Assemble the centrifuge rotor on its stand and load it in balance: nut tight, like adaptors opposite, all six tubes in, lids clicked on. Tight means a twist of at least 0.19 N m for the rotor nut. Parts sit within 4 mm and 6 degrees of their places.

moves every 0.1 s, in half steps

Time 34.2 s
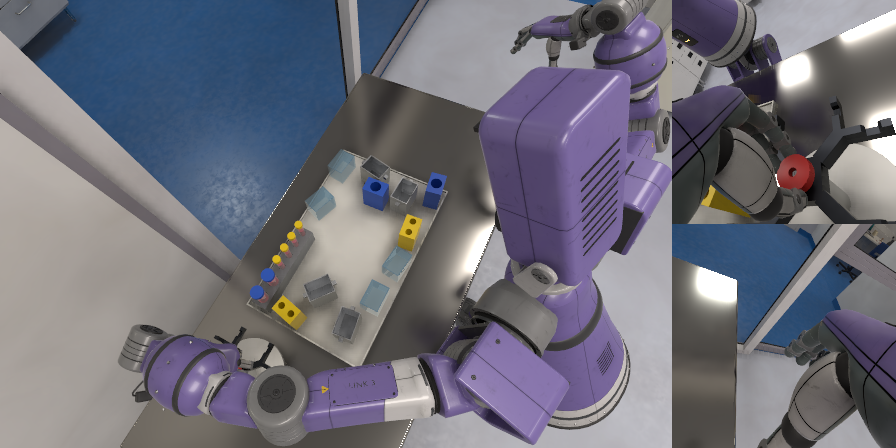C565 R603688437500600500444500583096t515488623i521606624m504606625r488607622e653695385 L420721263500600501400500509026t516477625i523432626m506438624r490457555e462663246

L499496498500460500500t502502500i500498500m500497500
L499498496500412500500t501504500i500496500m500495500r500500501
L498500492500388500500t499508500i500492500m500488501r500502505
L498498492500378500500t498507500m500489501r500503506e533496394
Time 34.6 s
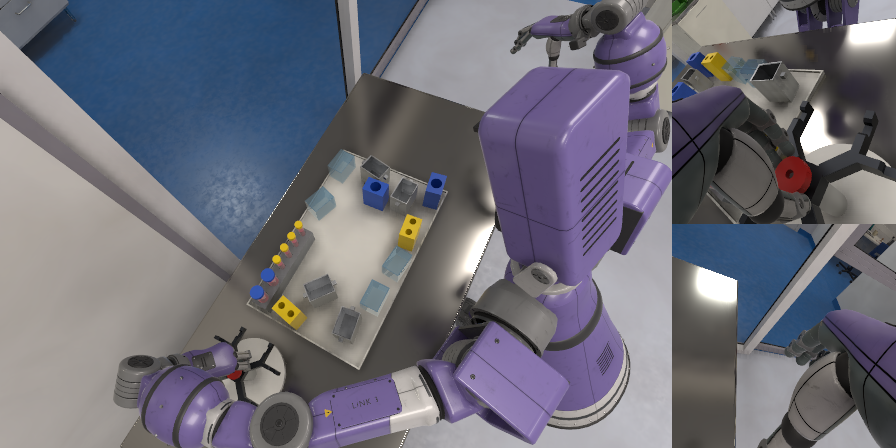C565 R603687437500600500444500583096t515488623i521606624m504606625r488607622e653695385 L419721262499600499414498449040t517483625i523426626m506429625r490459559e464664237

L498496494502378499500t498502500r500502507e548492381
L501498496502378499500r500500505
L501500496502378499500m501499500r500500504
L499498498504378501500
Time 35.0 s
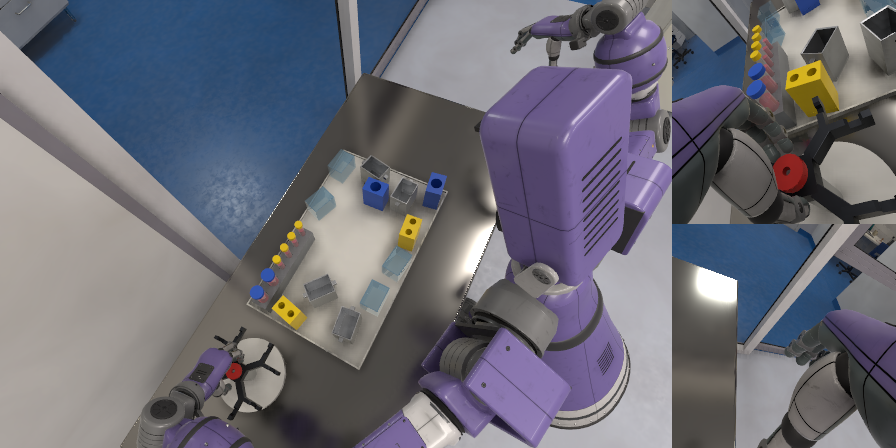C565 R603687437500600500444500583096t515488623i521606624m504606625r488607622e653695385 L419721261500600498486498401044t515483625i523423625m506424625r490460565e476665212

L501498502504388501500i501500500
L501498502502396501500
L501498502502400501500e555528454
L501498502502402501500
